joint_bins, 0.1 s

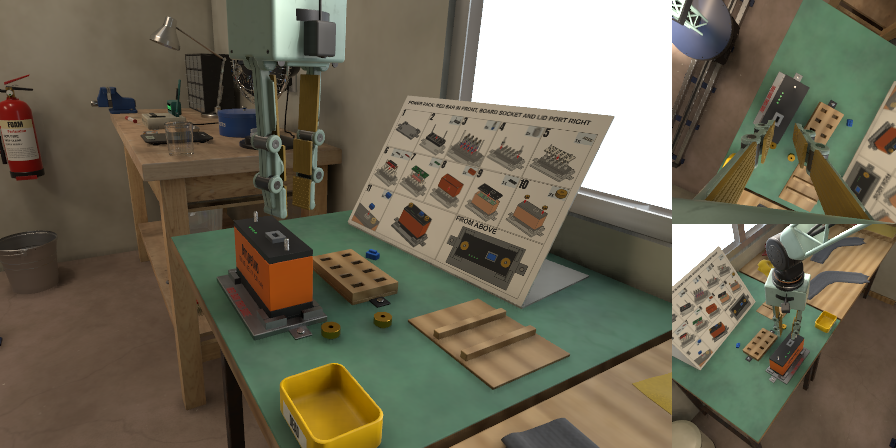R joints 15 43 93 0 45 55, 838 -214 164, 0 0 -100, 94 35 0, 38. Torso joints 155. Camera 620 -735 325, 46 82 -34, 88 -48 2

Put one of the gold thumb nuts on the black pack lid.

129 130 125 128 130 113 55 128
